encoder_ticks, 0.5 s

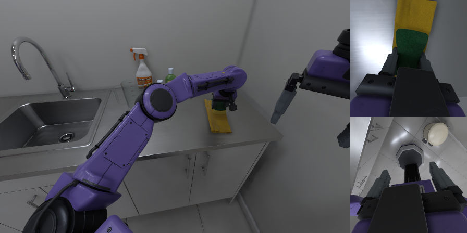R joints 152 14 65 75 102 128 -172, 423 -42 299, 0 0 -100, 0 -100 0, 94. L joints 116 8 44 43 -39 -83 82, 733 210 69, 35 22 -91, 52 -85 -1, 47. Torso joints 661. Camera 121 49 479, 64 45 -63, 58 -82 0
3773,2209,2786,2904,3209,3503,90,94,3364,2141,2543,2539,1604,1103,2977,47,661

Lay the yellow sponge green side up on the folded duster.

3773,2210,2786,2904,3210,3503,90,94,3341,2110,2539,2484,1613,1088,2990,45,661
